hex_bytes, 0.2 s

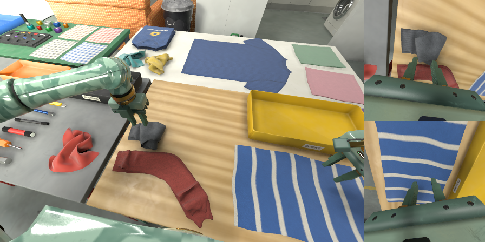R 421 424 156, 0 100 0, -14 0 99, 33. L -154 449 346, 13 99 -1, 98 -13 -15, 34. Base. Head 10 52. Camera 1406, 0 79 62, 100 0 0

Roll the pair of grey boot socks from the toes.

800800800800800800B3380087E7F09468067FFB0D800800800800800
